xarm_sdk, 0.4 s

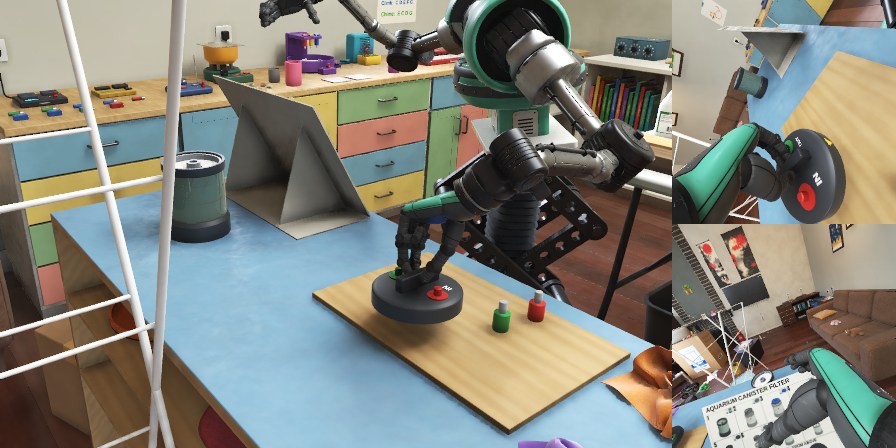R 520 -67 394, -14 85 -51, 97 22 12, 96, tips 15 -12 123, 21 106 124, 4 106 125, -13 107 122, -28 104 102. L 241 636 102, 28 25 -93, -66 75 0, 10, tips 16 -34 124, 24 -60 125, 7 -59 125, -9 -40 63, -21 -39 56. Base. Camera 309 1463 526, 6 -92 -39, -100 -7 1
right.set_servo_cartesian([519.8, -66.9, 393.7, 167.2, -58.5, 114.1])
right.set_gripper_position(850)
right.move_thumb(15.0, -12.0, 123.1)
right.move_index(21.1, 105.6, 124.2)
right.move_middle(4.0, 106.2, 125.3)
right.move_ring(-12.5, 106.7, 121.6)
right.move_little(-28.1, 104.4, 102.2)
left.set_servo_cartesian([240.8, 636.1, 101.7, 179.8, 22.2, -138.8])
left.set_gripper_position(91)
left.move_thumb(15.6, -34.2, 123.6)
left.move_index(23.9, -59.5, 124.8)
left.move_middle(6.5, -59.4, 124.8)
left.move_ring(-9.5, -40.2, 62.7)
left.move_little(-21.1, -39.4, 56.5)
base.move(0.0, 0.0, 0.0)

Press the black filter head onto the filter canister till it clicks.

right.set_servo_cartesian([520.4, -67.2, 393.3, 167.2, -58.6, 114.0])
left.set_servo_cartesian([314.3, 576.7, 143.9, 179.9, 22.2, -138.8])
left.set_gripper_position(0)
left.move_thumb(17.6, -59.0, 113.0)
left.move_index(21.4, -45.6, 119.9)
left.move_middle(5.6, -47.2, 118.6)
left.move_ring(-9.9, -40.1, 58.4)
left.move_little(-20.8, -40.1, 53.2)
base.move(0.1, 0.0, 0.0)
